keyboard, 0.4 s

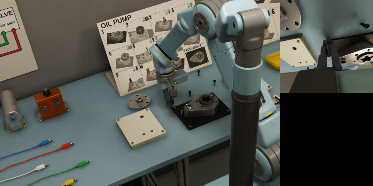R -7 911 1128, 0 100 0, 91 0 41, 11. Camera 972, -7 61 79, 99 12 0

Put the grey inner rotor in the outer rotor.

> d12 r58 s3 q6 x11
